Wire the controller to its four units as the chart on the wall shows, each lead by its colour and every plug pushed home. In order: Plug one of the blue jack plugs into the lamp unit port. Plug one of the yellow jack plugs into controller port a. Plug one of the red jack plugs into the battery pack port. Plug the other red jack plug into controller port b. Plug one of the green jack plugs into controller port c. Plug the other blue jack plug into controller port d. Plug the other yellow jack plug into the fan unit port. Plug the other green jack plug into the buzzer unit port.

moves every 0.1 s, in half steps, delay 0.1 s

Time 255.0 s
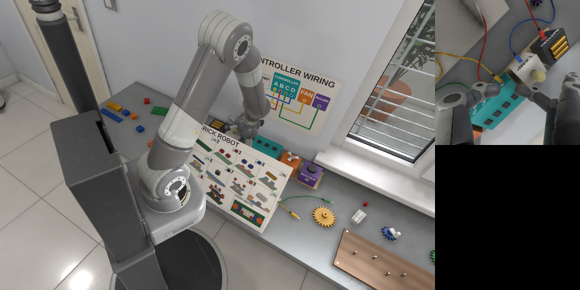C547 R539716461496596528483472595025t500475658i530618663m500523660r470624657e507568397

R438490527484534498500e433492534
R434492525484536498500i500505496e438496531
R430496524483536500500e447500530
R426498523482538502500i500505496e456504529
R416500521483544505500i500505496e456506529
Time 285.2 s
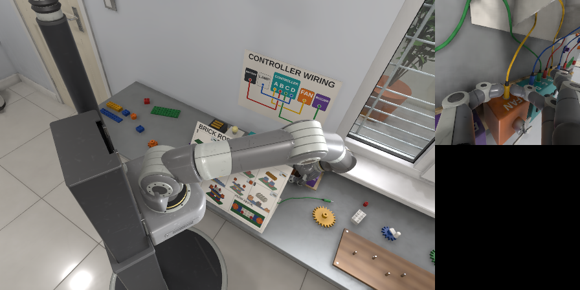C547 R589738431447578535435437543012t500480658i530596676m500516661r470596676e562620366

R506486489i500515490m500503499r500519487
R510478484i500510492r500510492
R518468472498506495500i500508493r500507494
R528460463493512491500i500507494r500504496e479450486
R540452453488520485500i500505496r500504497e470434487
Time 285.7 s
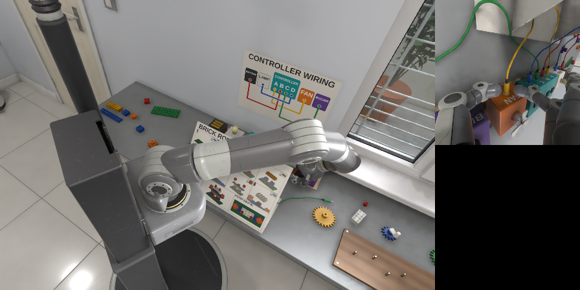C547 R592733427449579535435438544022t500476658i530619662m500522660r470621660e561616364

R550450448484528479500i500503497
R555450441477536475500
R555452439473544476500t500498500m500501500
R551458446470552477500i500505496
R543470456471556481500t500497500i500505496m500502500
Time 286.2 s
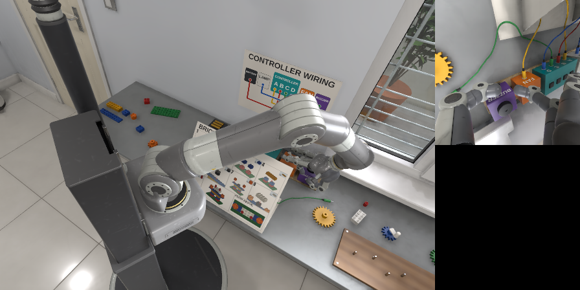C547 R606720412476592531443461572023t500476658i530620661m500522660r470625657e550596362

R535482468471564486500
R528494474472572490500t500499500
R524504479474576495500
R523514483475578500500
R529524483478574503500
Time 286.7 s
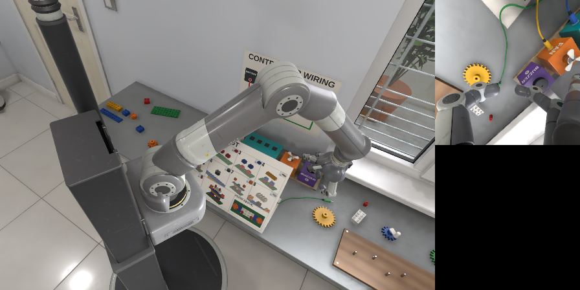C547 R616716402501599512497488599027t500474658i530625657m500524660r470625657e541586374

R531536483482568504500
R533544484488554504500
R532546488493538502500
R529542491496522501500
R524536493498510499500
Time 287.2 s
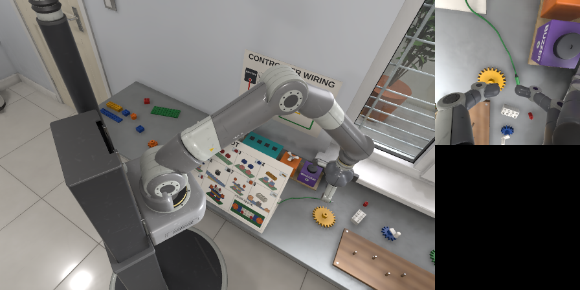C547 R624726396499600497553502585027t500473658i530625657m500524660r470625657e547597387

R514526496
R507514498
hold
hold
R500500500
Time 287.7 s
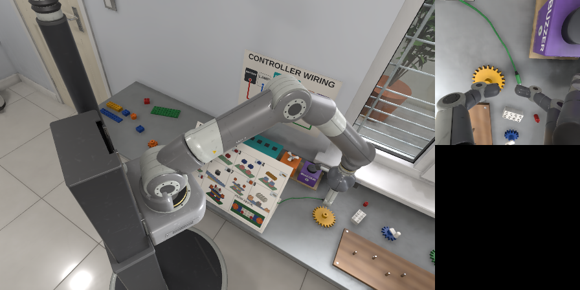C547 R628732396499600497556503582027t500473658i530625657m500524660r470625657e551603388

hold
R500502500
R501512503
R504524506t500501500m500499500
R509536510
R512544513
R514542515
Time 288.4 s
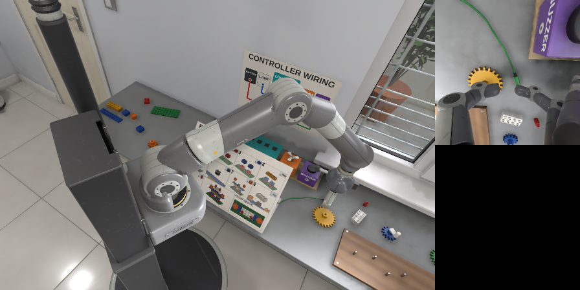C547 R629737397499600497556503583026t500474658i530625657m500523660r470625657e553606388

R515534518
R512526515
R507524511
R504518506
R501514503
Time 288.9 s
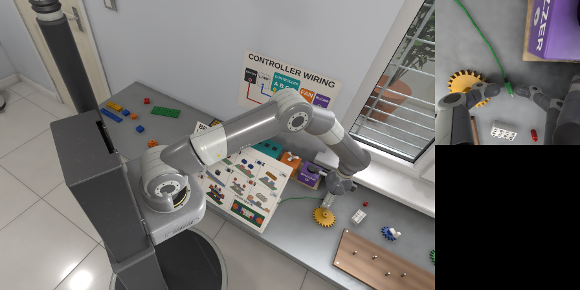C547 R632746401499600497556503583025t500474658i530625657m500523660r470625657e556616390

hold
hold
Rt500504501m500495500
R498506499503500499500
Rm500495500
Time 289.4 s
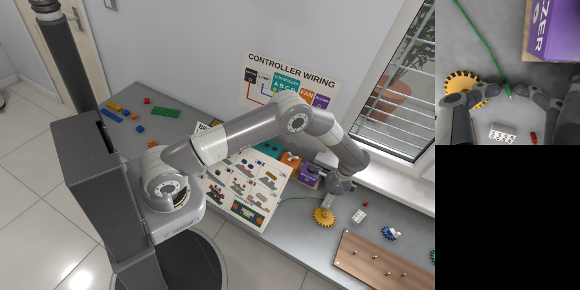C547 R633747401499600496556503583021t500476657i530625657m500521660r470625657e557617391

Rt500504500m500495500
Rm500495500
Rt500504500m500495500
Rt500504500m500495500
Rt500504500m500495500
